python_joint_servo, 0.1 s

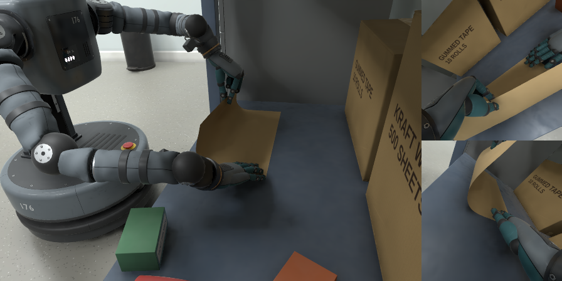R joints 40 20 -32 57 75 -62 -66, 529 -91 198, 7 14 -99, 39 91 16, 31, tips 56 103 75, 26 143 97, 4 156 99, -18 144 98, -40 121 88. L joints 69 51 -72 113 51 -80 60, 468 160 354, -9 0 -100, -100 1 9, 0, tips 17 -40 126, 19 -53 126, 6 -45 63, -10 -43 56, -22 -42 51. Torso joints 153. Camera 674 -609 681, -29 81 -51, 95 29 -7
right.servo_j([0.697, 0.349, -0.561, 0.991, 1.314, -1.076, -1.145])
right.gripper.move(0.031)
right.move_thumb(0.056, 0.103, 0.075)
right.move_index(0.026, 0.143, 0.097)
right.move_middle(0.004, 0.156, 0.099)
right.move_ring(-0.018, 0.144, 0.098)
right.move_little(-0.040, 0.121, 0.088)
left.servo_j([1.209, 0.892, -1.255, 1.976, 0.895, -1.399, 1.045])
left.gripper.move(0.000)
left.move_thumb(0.017, -0.040, 0.126)
left.move_index(0.019, -0.053, 0.126)
left.move_middle(0.006, -0.045, 0.063)
left.move_ring(-0.010, -0.043, 0.056)
left.move_little(-0.022, -0.042, 0.051)
torso.move(0.153)

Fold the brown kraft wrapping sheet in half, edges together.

right.servo_j([0.638, 0.390, -0.571, 1.108, 1.286, -1.082, -1.074])
right.gripper.move(0.029)
right.move_index(0.026, 0.141, 0.099)
right.move_middle(0.005, 0.153, 0.102)
right.move_ring(-0.017, 0.143, 0.099)
right.move_little(-0.040, 0.123, 0.085)
left.servo_j([1.268, 0.785, -1.245, 1.747, 1.064, -1.466, 0.901])
left.move_thumb(0.016, -0.058, 0.120)
left.move_index(0.020, -0.037, 0.120)
left.move_ring(-0.011, -0.044, 0.055)
